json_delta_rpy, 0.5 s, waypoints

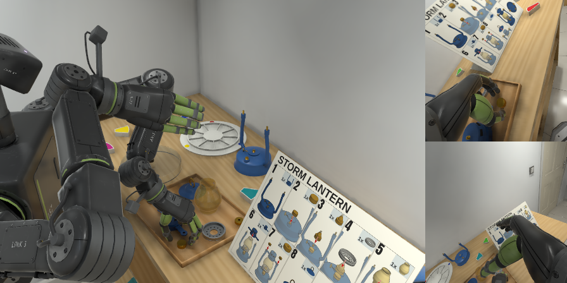R 378 -8 452, 34 73 -60, 91 -41 2, 96, tips 15 -12 123, 21 106 124, 4 106 125, -13 107 122, -28 104 102. L 371 57 35, 0 0 -100, -98 20 0, 40, tips 15 -19 124, 23 -74 125, 6 -74 125, -10 -40 66, -22 -39 60. Base. Camera 414 -817 870, 5 85 -53, 100 -7 -2

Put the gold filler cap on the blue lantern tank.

{"right": {"position": {"x": -0.1, "y": 0.1, "z": 0.0}, "rotation": {"roll": 0.0, "pitch": 0.1, "yaw": 0.0}}, "left": {"position": {"x": 0.7, "y": -0.2, "z": -13.1}, "grip": 0.41, "thumb": {"thumb_x": 0.3, "thumb_y": -0.2, "thumb_z": -0.1}, "index": {"index_x": 0.0, "index_y": -0.1, "index_z": 0.0}, "middle": {"middle_x": 0.0, "middle_y": -0.1, "middle_z": 0.0}, "ring": {"ring_x": 0.0, "ring_y": -0.1, "ring_z": -0.4}, "little": {"little_x": 0.2, "little_y": 0.1, "little_z": 0.0}}}
